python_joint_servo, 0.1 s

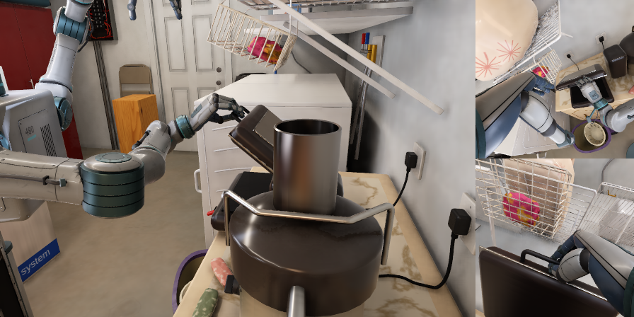R joints 83 18 87 106 -63 107 -112, 604 91 306, 96 11 -27, 28 -11 95, 0, tips 15 44 121, 21 55 121, 5 49 122, -12 48 118, -28 66 108. L joints 170 38 66 86 -18 -120 85, 407 147 560, 0 0 -100, -100 -3 0, 93, tips 15 10 122, 21 -103 119, 4 -105 123, -13 -106 119, -28 -102 98. Torso joints 760. Camera 490 -742 479, 12 93 -34, 99 -14 -3
right.servo_j([1.447, 0.311, 1.523, 1.844, -1.096, 1.866, -1.952])
right.gripper.move(0.000)
right.move_thumb(0.015, 0.044, 0.121)
right.move_index(0.021, 0.055, 0.121)
right.move_middle(0.005, 0.049, 0.122)
right.move_ring(-0.012, 0.048, 0.118)
right.move_little(-0.028, 0.066, 0.108)
left.servo_j([2.961, 0.664, 1.148, 1.500, -0.307, -2.103, 1.487])
left.gripper.move(0.093)
left.move_thumb(0.015, 0.010, 0.122)
left.move_index(0.021, -0.103, 0.119)
left.move_middle(0.004, -0.105, 0.123)
left.move_ring(-0.013, -0.106, 0.119)
left.move_little(-0.028, -0.102, 0.098)
torso.move(0.760)

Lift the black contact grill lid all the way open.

right.servo_j([1.456, 0.314, 1.533, 1.835, -1.071, 1.846, -1.944])
right.move_thumb(0.018, 0.064, 0.112)
right.move_index(0.020, 0.049, 0.119)
right.move_middle(0.005, 0.045, 0.120)
right.move_ring(-0.012, 0.047, 0.118)
right.move_little(-0.028, 0.067, 0.108)
